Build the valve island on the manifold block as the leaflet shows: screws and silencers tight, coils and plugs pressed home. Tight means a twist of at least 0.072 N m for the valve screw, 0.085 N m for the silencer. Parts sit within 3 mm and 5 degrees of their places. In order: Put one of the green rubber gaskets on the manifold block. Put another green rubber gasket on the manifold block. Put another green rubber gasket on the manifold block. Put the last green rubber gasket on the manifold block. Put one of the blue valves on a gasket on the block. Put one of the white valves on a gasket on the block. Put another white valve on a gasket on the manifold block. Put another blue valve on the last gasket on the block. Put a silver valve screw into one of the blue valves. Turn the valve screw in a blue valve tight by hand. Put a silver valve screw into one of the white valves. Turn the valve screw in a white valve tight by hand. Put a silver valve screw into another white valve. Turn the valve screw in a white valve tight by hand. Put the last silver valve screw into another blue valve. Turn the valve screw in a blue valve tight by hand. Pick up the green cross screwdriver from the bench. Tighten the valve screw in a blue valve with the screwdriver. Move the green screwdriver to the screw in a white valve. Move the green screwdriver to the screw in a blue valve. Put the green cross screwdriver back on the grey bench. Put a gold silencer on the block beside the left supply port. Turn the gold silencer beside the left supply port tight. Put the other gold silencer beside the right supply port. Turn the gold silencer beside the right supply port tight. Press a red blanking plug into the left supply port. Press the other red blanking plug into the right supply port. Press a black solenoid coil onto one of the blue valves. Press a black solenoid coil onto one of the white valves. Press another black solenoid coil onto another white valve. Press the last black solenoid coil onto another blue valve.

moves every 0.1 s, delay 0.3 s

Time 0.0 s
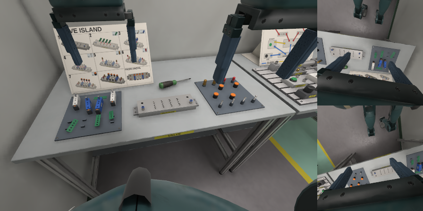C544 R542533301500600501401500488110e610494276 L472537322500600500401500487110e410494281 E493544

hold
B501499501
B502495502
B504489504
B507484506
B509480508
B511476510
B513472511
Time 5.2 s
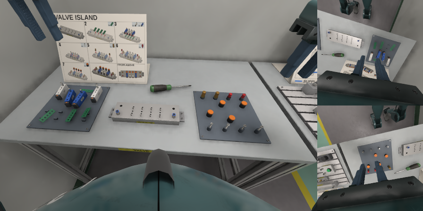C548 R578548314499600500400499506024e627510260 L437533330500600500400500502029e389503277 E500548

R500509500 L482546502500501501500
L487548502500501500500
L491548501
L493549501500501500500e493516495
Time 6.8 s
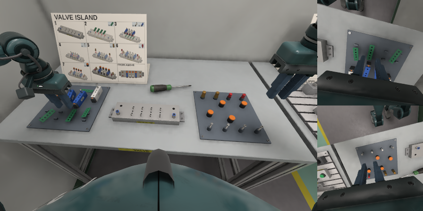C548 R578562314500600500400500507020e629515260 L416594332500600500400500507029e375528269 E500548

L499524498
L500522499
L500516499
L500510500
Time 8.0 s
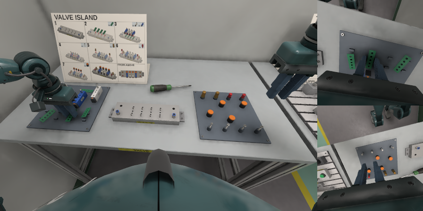C548 R578562314500600500400500507020e629515260 L416606331500600500400500507020e375532270 E500548

L500500500500500500495
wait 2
L501490500
L505479500e501491500
L519474500e505488507
L533476500e510487515
L544483500
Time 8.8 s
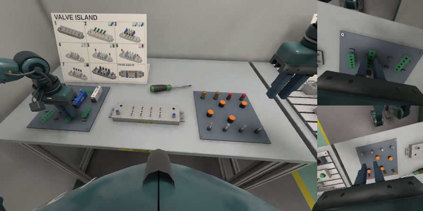C548 R578562314500600500400500507020e629515260 L416605331500600500400500507017e375532270 E500548

L550490501
L552496501
L552498501
L552499501e531492531
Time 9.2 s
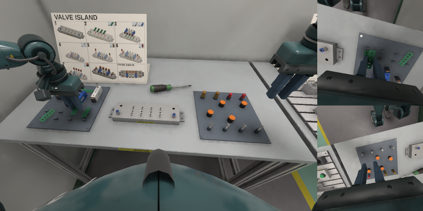C548 R578562314500600500400500507020e629515260 L429595331500600500400500507017e379526276 E500548

L551500501e533491529
L552500501
L552500501
L551500501
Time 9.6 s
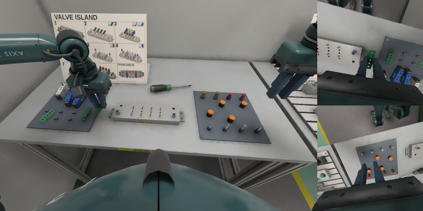C548 R578562314500600500400500507020e629515260 L452593331500600499400500507017e391523290 E500548

L552500501
L552501500
L551502500
L545504501e540500512
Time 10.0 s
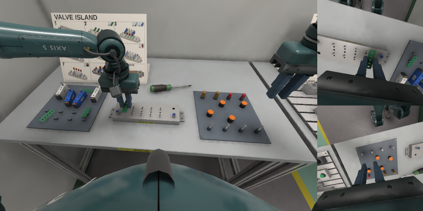C548 R578562314500600500400500507020e629515260 L475593332500600499400500507017e408522302 E500548

L538507501
L523510501
L509512500
L501507500
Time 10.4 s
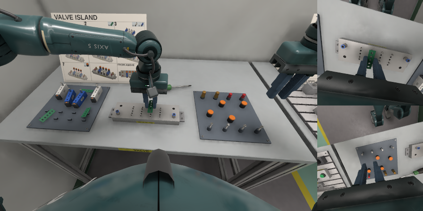C548 R578562314500600500400500507020e629515260 L496595332500600499400500507017e426522309 E500548

hold
L500500500
hold
hold
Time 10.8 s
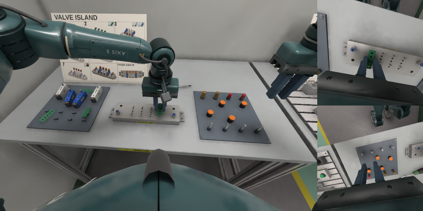C548 R578562314500600500400500507020e629515260 L503599332500600500400500507017e433525311 E500548

L500502500500499503500
L500504501500499506500
L501505501500500505500
L500505500
L499505500
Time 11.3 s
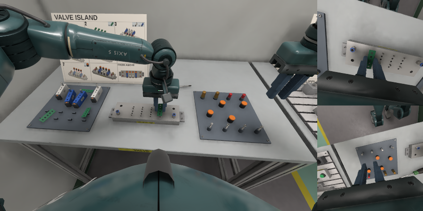C548 R578562314500600500400500507020e629515260 L503599332497600500400497506017e434525311 E500548

L500505500
L500505500
L500500500
hold
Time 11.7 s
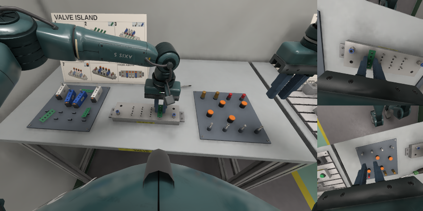C548 R578562314500600500400500507020e629515260 L503601332494600500400494507017e436525312 E500548

hold
hold
hold
hold
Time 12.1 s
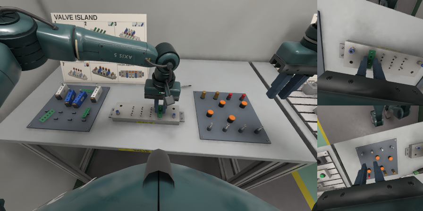C548 R578562314500600500400500507020e629515260 L503601332494600500400494507017e436525311 E500548

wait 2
L500501501
hold
L499501500
hold
L500501499
hold
L501500500
L501500501
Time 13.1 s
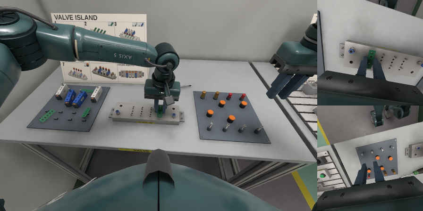C548 R578562314500600500400500507020e629515260 L503602332494600500400494507017e436526312 E500548

hold
L500501500
L499502500
L499502500
L500502500
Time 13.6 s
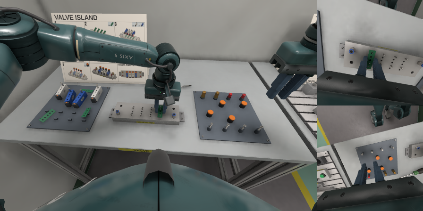C548 R578562314500600500400500507020e629515260 L503602332494600500400494507017e437526312 E500548

L500503500
L500503500
hold
hold
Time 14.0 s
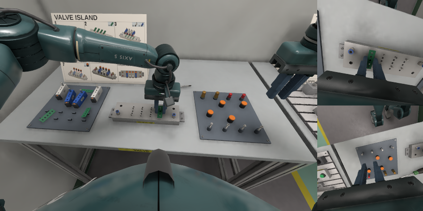C548 R578562314500600500400500507020e629515260 L503603332494600500400494507017e436526312 E500548

L500501500500500500510
L500501500500500500508
hold
hold
L501500500499500500504
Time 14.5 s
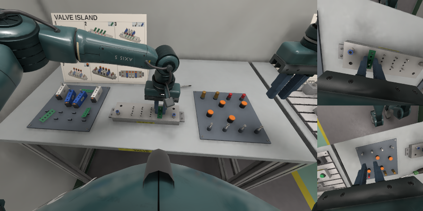C548 R578562314500600500400500507020e629515260 L502603332494600500400494507018e436526312 E500548

L501493500
L499483499499500499500
L487474500498498498500
L473471502496497498500
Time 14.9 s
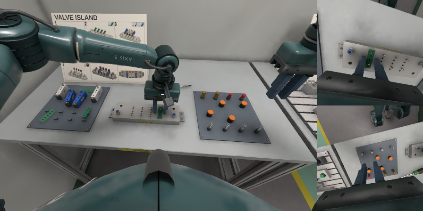C548 R578562314500600500400500507020e629515260 L502603333494600499400494506029e436526312 E500548

L461477504495497498500
L455486506496498498500
L451494506496498498500
L450498506496498498500e460501484
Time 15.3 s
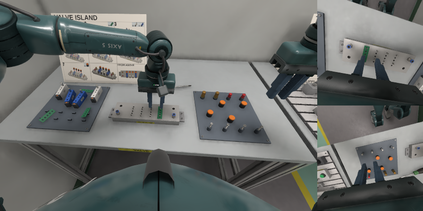C548 R578562314500600500400500507020e629515260 L497593333496600496400497504029e429522310 E500548

L449500505496498498500e463500482
L450500506497497498500
L450500506497497498500
L450500506496498498500
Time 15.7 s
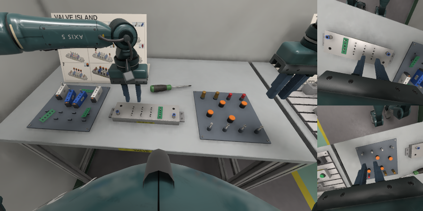C548 R578563314500600500400500507020e629515260 L476590335500599490400500501029e411522304 E500548

L450501506496498498500
L450501506497498499500
L452504505498498499500
L456508505497498498500e485505486
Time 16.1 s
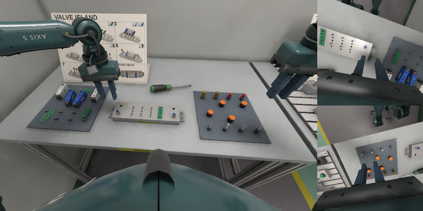C548 R578562314500600500400500507020e629515260 L454589338504599485400504497029e397524295 E500548

L467511504497498498500
L481512503497498498500
L492509501
hold
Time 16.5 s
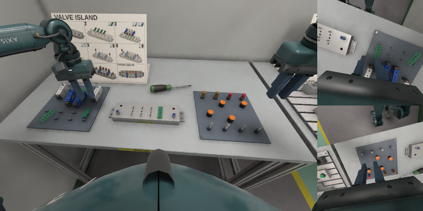C548 R578562314500600500400500507020e629515260 L433591340508598480400507494029e388528288 E500548

hold
L501507499500500501500
L501514498
L501519496501500501500
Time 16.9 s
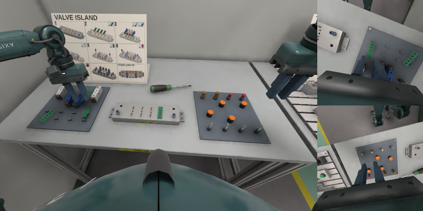C548 R578563314500600500400500507020e629515260 L427595341510597478401509492029e387530287 E500548

L502519495
L502517496
L501514498
L501511498
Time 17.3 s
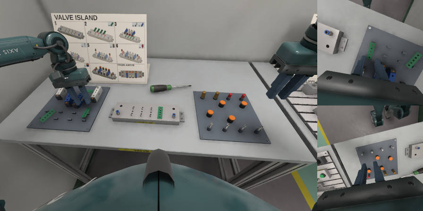C548 R578563314500600500400500507020e629515260 L428600340509597478401507492029e386531287 E500548

L501507498
L500504499
hold
L500500500
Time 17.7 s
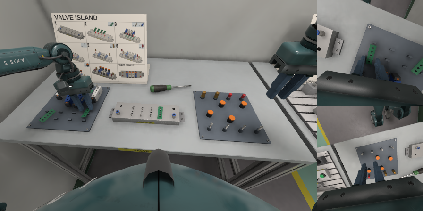C548 R578563314500600500400500507020e629515260 L428606338509597479401507492029e386534287 E500548

L500500500500500500485
hold
L500500500
hold
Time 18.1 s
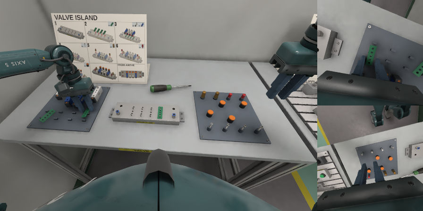C548 R578563314500600500400500507020e629515260 L429608338509597479401507492029e386534287 E500548

hold
hold
L501489500500500501495
L504478500501501501500
L518472500504502501500e503486502
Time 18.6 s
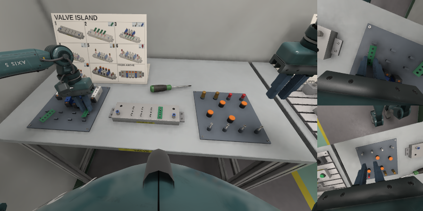C548 R578563314500600500400500507020e629515260 L428608338509597479401507492017e386534287 E500548

L532473499505503502500e509482507
L544480498505503502500
L551490498504503502500
L553497499503503501500
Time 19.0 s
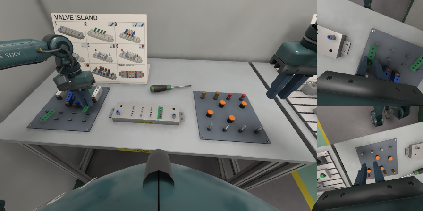C548 R578563314500600500400500507020e629516260 L434598338507598482400506494017e387531287 E500548

L553500498504503501500
L553500498504503501500
L553500498504503501500e535494521
L553501498504502501500e538495520
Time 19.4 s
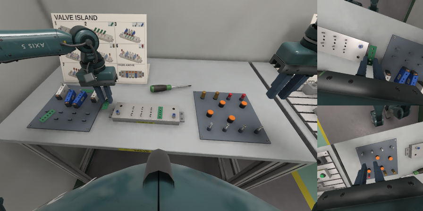C548 R578563314500600500400500507020e629515260 L456594337503599488400503499017e395526295 E500548

L552501498504502501500e540497518
L548503498504502500500e538500515
L540506499504502500500e533500511
L524510500503502500500
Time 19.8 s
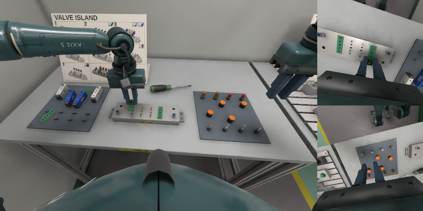C548 R578563314500600500400500507020e629515260 L479594336501600494400501503017e411525304 E500548

L510511500502502500500
L502508500
L500503500
hold
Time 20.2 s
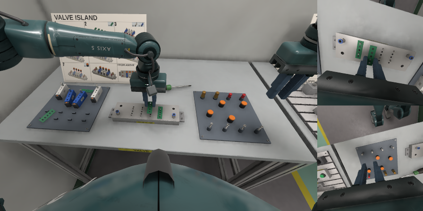C548 R578563314500600500400500507020e629515260 L494597336500600499400500506017e425525309 E500548

hold
L500501500501500500500
L500503501501501499500
L500504501501501499500
L500505500
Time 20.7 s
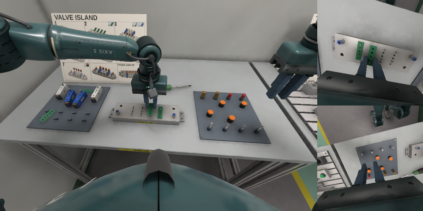C548 R578562314500600500400500507020e629515260 L494599336500600499400500507017e426526310 E500548

L500506500
L500506500
L500506500
L500500500
